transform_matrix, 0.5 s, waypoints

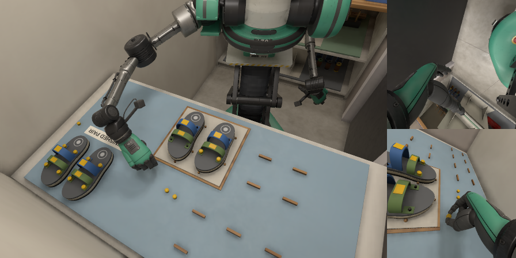R 596 -335 890, -13 12 -99, 68 73 0, 2, tips 15 34 125, 16 59 126, 7 44 68, -10 41 60, -21 40 55. L 12 275 653, -77 -19 -61, -25 -78 57, 96, tips 15 12 123, 21 -106 124, 4 -106 125, -13 -107 122, -28 -104 102. Base. Camera 925 -57 1596, -55 -19 -81, -18 98 -10
right matrix: -0.722 0.680 -0.126 0.596 0.670 0.733 0.117 -0.335 0.172 0.000 -0.985 0.890; gripper: 0.002; thumb: 0.015 0.034 0.125; index: 0.016 0.059 0.126; middle: 0.007 0.044 0.068; ring: -0.010 0.041 0.060; little: -0.021 0.040 0.055
left matrix: 0.588 -0.254 -0.768 0.012 -0.590 -0.784 -0.192 0.275 -0.553 0.566 -0.611 0.653; gripper: 0.096; thumb: 0.015 0.012 0.123; index: 0.021 -0.106 0.124; middle: 0.004 -0.106 0.125; ring: -0.013 -0.107 0.122; little: -0.028 -0.104 0.102
base: 0.000 0.000 0.000

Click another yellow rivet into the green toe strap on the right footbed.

right matrix: -0.795 0.592 -0.136 0.558 0.583 0.806 0.100 -0.318 0.169 0.000 -0.986 0.920; gripper: 0.000; thumb: 0.016 0.042 0.123; index: 0.017 0.052 0.124; middle: 0.007 0.044 0.067
